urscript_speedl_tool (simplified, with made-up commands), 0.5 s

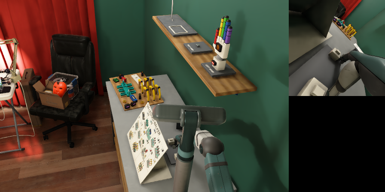R 231 1230 1140, 6 100 2, -20 -1 98, 96, tips 17 -19 120, 23 112 122, 4 111 123. Base. Camera 1258, 0 58 81, 100 0 0

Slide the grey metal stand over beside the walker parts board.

speedl(in_tool([-0.036, -0.031, -0.023, -0.04, 0.12, 0.25]), a=5)
rq_move(3)
set_thumb([-0.006, 0.011, 0.004])
set_index([-0.002, -0.016, 0.003])
set_middle([0.000, -0.015, 0.001])
set_base([0.000, 0.000, 0.002])
